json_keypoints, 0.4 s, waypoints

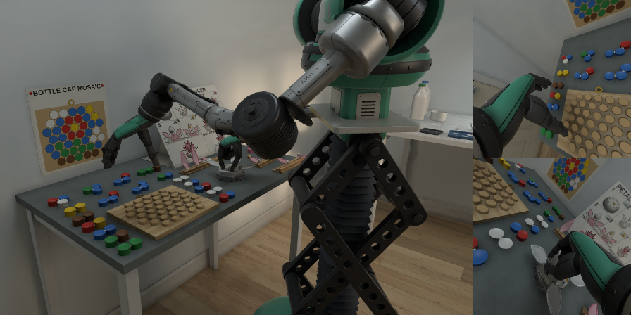R 308 -258 52, 11 0 -99, 96 -27 11, 6, tips 15 32 124, 16 62 126, 6 44 73, -10 40 65, -22 40 59. L 549 14 166, 0 0 -100, -100 0 0, 96, tips 15 12 123, 21 -106 124, 4 -106 125, -13 -107 122, -28 -104 102. Base. Camera 279 882 476, 0 -95 -32, -100 0 1
{"right": {"points": [294.2, -257.8, 171.4, 295.4, -254.6, 50.7, 320.4, -261.8, 53.6], "thumb": [14.9, 32.0, 124.4], "index": [15.7, 61.9, 125.9], "middle": [6.5, 44.4, 73.3], "ring": [-10.0, 39.8, 65.4], "little": [-21.8, 39.8, 58.7]}, "left": {"points": [549.7, 14.1, 285.7, 491.3, 14.1, 165.9, 607.2, 14.1, 165.5], "thumb": [15.1, 12.0, 123.1], "index": [21.1, -105.7, 124.2], "middle": [4.0, -106.2, 125.3], "ring": [-12.5, -106.9, 121.6], "little": [-28.1, -104.4, 102.2]}, "base": [0.0, 0.0, 0.000]}

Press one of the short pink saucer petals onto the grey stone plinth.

{"right": {"points": [293.4, -259.0, 183.3, 293.5, -255.5, 62.5, 320.6, -263.2, 65.6], "thumb": [14.9, 30.9, 124.5], "index": [14.7, 63.9, 125.9], "middle": [6.5, 43.4, 73.8], "ring": [-10.1, 39.6, 64.9], "little": [-20.8, 38.8, 59.5]}, "left": {"points": [549.5, 14.2, 285.9, 491.3, 14.2, 166.0, 607.3, 14.4, 165.8]}, "base": [0.1, 0.1, 0.000]}
